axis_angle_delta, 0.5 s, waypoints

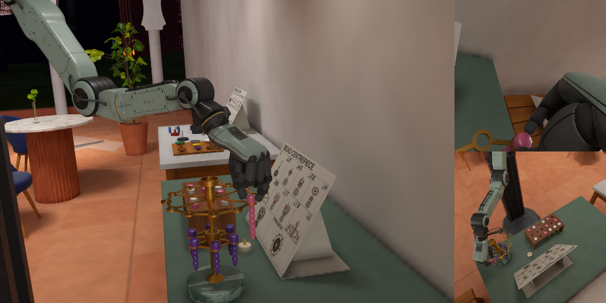R 615 -495 266, 2 -2 -100, 70 -72 3, 10, tips 19 36 148, 21 76 149, 8 53 78, -13 50 69. Camera 400 -1418 594, 17 96 -23, 98 -19 -5

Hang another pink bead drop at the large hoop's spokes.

position: 0.0 0.0 0.0; gripper: 1.8; thumb: 0.0 -0.6 0.0; index: -0.1 0.6 0.0; middle: 0.0 -0.3 0.7; ring: 0.0 -0.2 0.8
